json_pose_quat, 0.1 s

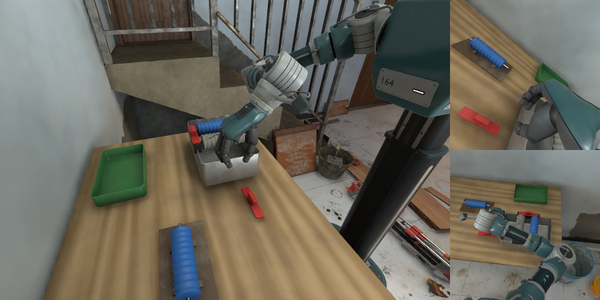R 501 -23 113, 3 1 -100, 100 1 3, 30, tips 15 24 124, 24 70 126, 6 69 125, -10 40 66, -22 39 59. Camera 646 364 432, -23 -79 -57, -96 29 -1
{"arm": {"position": [0.501, -0.023, 0.113], "rotation": [0.006, 0.703, 0.711, 0.013], "gripper": 0.030, "thumb": [0.015, 0.024, 0.124], "index": [0.024, 0.070, 0.126], "middle": [0.006, 0.069, 0.125], "ring": [-0.010, 0.040, 0.066], "little": [-0.022, 0.039, 0.059]}}

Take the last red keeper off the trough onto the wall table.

{"arm": {"position": [0.523, -0.068, 0.134], "rotation": [0.003, 0.704, 0.710, 0.010], "little": [-0.021, 0.039, 0.059]}}
